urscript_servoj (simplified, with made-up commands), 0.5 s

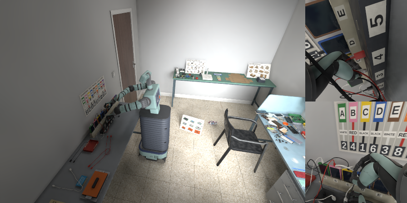R joints 92 6 -69 68 45 -59 130, 558 262 1024, 13 71 -69, 99 -5 14, 0, tips 15 32 90, 17 44 92, 5 37 55. L joints 80 43 -104 92 60 -123 109, 562 293 845, 10 88 -47, -99 4 -12, 2, tips 11 -32 104, 17 -45 106, 6 -48 106. Torso joints 236. Base. Camera -368 1616 2147, 19 -81 -55, -97 -22 -1
right: servoj([1.6102, 0.0960, -1.2051, 1.1933, 0.7810, -1.0222, 2.2670])
right: rq_move(255)
right: set_thumb([0.015, 0.032, 0.090])
right: set_index([0.017, 0.044, 0.092])
right: set_middle([0.005, 0.037, 0.055])
left: servoj([1.3923, 0.7516, -1.8094, 1.6119, 1.0556, -2.1511, 1.9054])
left: rq_move(249)
left: set_thumb([0.011, -0.032, 0.104])
left: set_index([0.017, -0.045, 0.106])
left: set_middle([0.006, -0.048, 0.106])
set_torso([0.236])
set_base([0.000, 0.000, 0.0000])

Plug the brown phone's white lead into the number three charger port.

right: servoj([1.6115, 0.0965, -1.2043, 1.1948, 0.7821, -1.0241, 2.2673])
right: rq_move(253)
right: set_thumb([0.016, 0.036, 0.089])
right: set_index([0.017, 0.040, 0.090])
right: set_middle([0.005, 0.037, 0.054])
left: servoj([1.3718, 0.7343, -1.8332, 1.6100, 1.0270, -2.2243, 2.0363])
left: rq_move(255)
left: set_thumb([0.017, -0.062, 0.087])
left: set_index([0.016, -0.022, 0.094])
left: set_middle([0.004, -0.035, 0.099])
set_base([0.000, 0.000, -0.0001])
